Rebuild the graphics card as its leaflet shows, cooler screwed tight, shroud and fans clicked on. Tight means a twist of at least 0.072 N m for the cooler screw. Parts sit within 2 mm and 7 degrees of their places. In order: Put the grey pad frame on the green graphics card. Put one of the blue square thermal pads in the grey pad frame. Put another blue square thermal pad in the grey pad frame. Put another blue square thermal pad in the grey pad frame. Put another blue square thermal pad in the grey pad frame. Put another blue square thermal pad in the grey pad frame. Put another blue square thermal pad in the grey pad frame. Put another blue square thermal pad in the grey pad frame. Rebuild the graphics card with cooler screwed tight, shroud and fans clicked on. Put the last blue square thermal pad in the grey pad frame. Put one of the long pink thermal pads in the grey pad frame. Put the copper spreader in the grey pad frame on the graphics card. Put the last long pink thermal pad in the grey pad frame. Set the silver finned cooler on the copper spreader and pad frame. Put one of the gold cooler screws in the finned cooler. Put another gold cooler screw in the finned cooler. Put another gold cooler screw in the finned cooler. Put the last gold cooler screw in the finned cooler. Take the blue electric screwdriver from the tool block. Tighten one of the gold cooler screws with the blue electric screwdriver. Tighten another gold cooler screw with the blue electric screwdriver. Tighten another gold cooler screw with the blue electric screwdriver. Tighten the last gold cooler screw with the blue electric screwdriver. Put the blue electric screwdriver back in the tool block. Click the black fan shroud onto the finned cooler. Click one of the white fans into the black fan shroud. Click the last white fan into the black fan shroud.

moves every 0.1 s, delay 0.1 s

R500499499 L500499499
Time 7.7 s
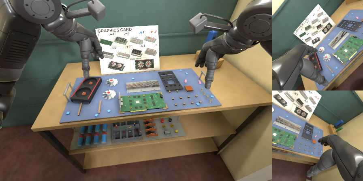C543 R553558335499600501514499599096t515488623i521606624m504606625r487607622l472604602e609553279 L464551342500600500486500401096t515512623i521394624m504394625r487393622l472396602e403555303

B504500504
B514499514
B528498528
B540498540
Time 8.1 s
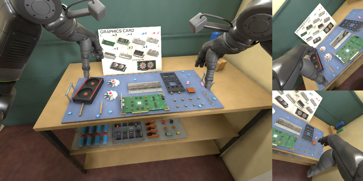C542 R553558336500600501514499599096t515488623i521606624m504606625r487607622l472604602e609553277 L464551342500600500486500401096t515512623i521394624m504394625r487393622l472396602e405555305

B548498548
B551498550
B550499550
B545499545
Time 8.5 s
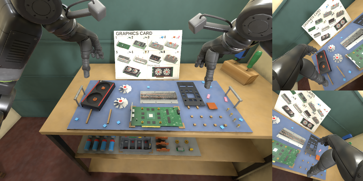C543 R553558335499600500514500599096t515488623i521606624m504606625r487607622l472604602e608553278 L464552342500600499486499401096t515512623i521394624m504394625r487393622l472396602e403555302

B535499536
B522499522
B509499509
hold
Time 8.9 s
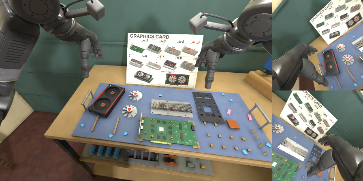C543 R553558334500600501514499599096t515488623i521606624m504606625r487607622l472604602e609552278 L464551341500600499486499401096t515512623i521394624m504394625r487393622l472396602e403555302

hold
hold
hold
hold
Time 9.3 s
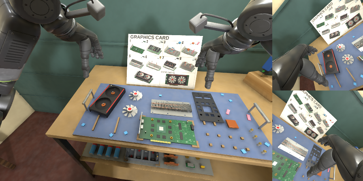C543 R553558335500600501514499599096t515488623i521606624m504606625r487607622l472604602e609553279 L464552342500600499486499401096t515512623i521394624m504394625r487393622l472396602e404555303

hold
hold
hold
hold
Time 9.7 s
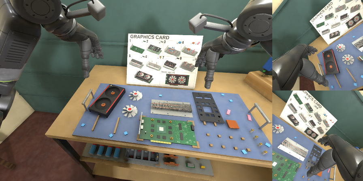C543 R553558335499600501514499599096t515488623i521606624m504606625r487607622l472604602e609553279 L464551342500600500486500401096t515512623i521394624m504394625r487393622l472396602e403555303

hold
hold
Ri499500500m500492500r500498500
Ri497500500m500470494r500475500l501490505
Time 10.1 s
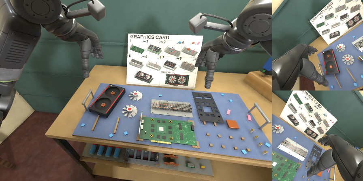C543 R553558335500600501514499599096t515488623i521606624m504605625r487606622l472604602e609553279 L464552342500600500486500401096t515512623i521394624m504394625r487393622l472396602e403555303

Ri495500500m501447474r501445484l504460505
Ri495500500m502449453r502441459l507438483
Rm502470457r502462446l506448457
Rr502487462l503476456
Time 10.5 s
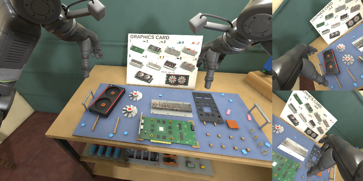C543 R553558335499600501514499599072t515488623i515605624m506545582r489541583l478542587e609553279 L464552342500600500486500401096t515512623i521394624m504394625r487393622l472396602e403555303

Rl500497473
Rr500500496l500500493
Rm500500499l501500498
Rl501500498
R499499499500500501500l501500498
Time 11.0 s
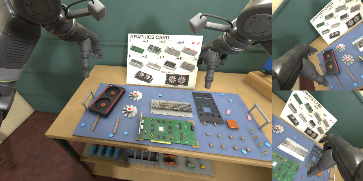C543 R553558335500600501514499599072t515488623i515605624m506544574r490540567l479538561e609553279 L464552342500600500486500401096t515512623i521394624m504394625r487393622l472396602e403555303

R496501499500500503500l500500499
R493502499499500505500l500501499
R489504498498499508500e501502499
R486504498498499511500e502502498
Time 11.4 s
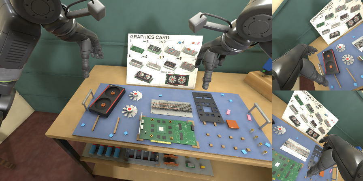C543 R549559335491600499514502599072t515488623i515605624m506544574r490540566l479539559e609554279 L464552342500600500486500401096t515512623i521394624m504394625r487393622l472396602e404555303

R483505497497500513500e502503498
R480505496496500516500e502505498
R476505495494500519500e502506498
R473504494493501521500e503507497
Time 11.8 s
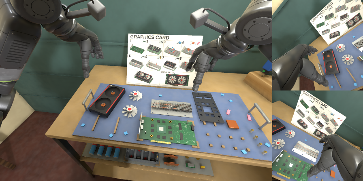C543 R541561333473596494512510599072t515488623i515605624m506544574r490540566l479539559e610555278 L464552342500600500486500401096t515512623i521394624m504394625r487393622l472396602e404555303

R471502493492502524500e503508497
R469499491490503527500e504509496
R468496490487504529500e504510496
R468491489484505532500e503510496
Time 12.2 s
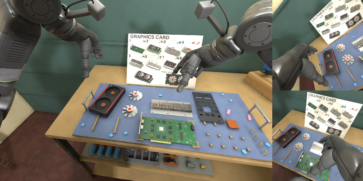C543 R528560330441579483510527596072t515488623i515605624m506544574r490540566l479539559e611558277 L464551342500600500486500401096t515512623i521394624m504394625r487393622l472396602e403555303

R469487489481506534500e504512495
R471481489478507536500e503512495
R474475491474508538500e504512494
R478470494471510539500e505512493
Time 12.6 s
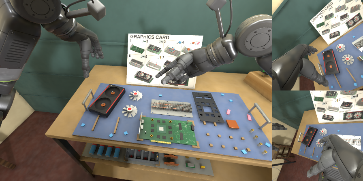C543 R514550326408528473495560580072t515488623i515605624m506544574r490540566l479539559e612563275 L464552342500600500486500401096t515512623i521394624m504394625r487393622l472396602e403555303

R484466499467511541500e505513493
R492462504462511542500e505514492
R501461512458511544500e504515492
R511462520455512544500e504514491
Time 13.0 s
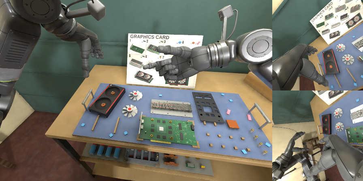C543 R511536329405470487468581549072t515488623i515605624m506544574r490540566l479539559e614567272 L464551342500600500486500401096t515512623i521394624m504394625r487393622l472396602e403555303

R521466528452512545500e505515490
R530472535449511547500e504515490
R538482542448510548500e503515491
R546492548447509549500e503514491
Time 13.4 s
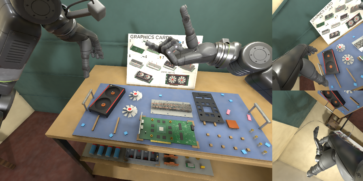C543 R525523347448427545418558500072t515488623i515605624m506544574r490540566l479539559e616572269 L464552342500600500486500401096t515512623i521394624m504394625r487393622l472396602e403555303

R552503551447509550500
R554514551448510550500
R553524547451510549500
R550532543453511547500
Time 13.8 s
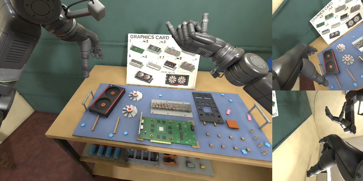C543 R545529366494453588400498492072t515488623i515605624m506544574r490540566l479539559e616577266 L464552342500600500486500401096t515512623i521394624m504394625r487393622l472396602e403555303

R545538537456511545500e495509501
R537541531458511541500e493509504
R527545524459510538500e490510507
R515545516460507533500e488507510
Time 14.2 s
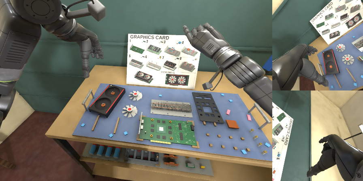C543 R562551380518523596422444528072t515488623i515605624m506544574r490540566l479539559e614580267 L464552342500600500486500401096t515512623i521394624m504394625r487393622l472396602e403555303

R502542507461504529500e487506512
R490541498461500526500e486504513
R479538490461496524500e484503514
R468533481460492522500e483500516
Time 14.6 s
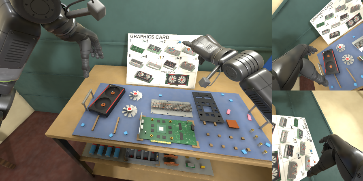C543 R556569378499572569442443558072t515488623i515605624m506544574r490540566l479539559e609582271 L464552342500600500486500401096t515512623i521394624m504394625r487393622l472396602e403555303

R458528472458488520500e482497518
R448522463455486519500
R443514459452488514500e475478528
R448509463451497504500e473463532
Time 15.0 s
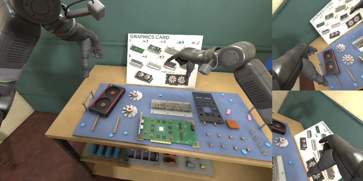C543 R538578364474594521441467574072t515488623i515605624m506544574r490540566l479539559e601579279 L464551342500600500486500401096t515512623i521394624m504394625r487393622l472396602e403555303

R465503477458510493500e474451531
R484501492467521485500e476447526
R500499502477529482500e479448519
R511497505483535481500e482451513
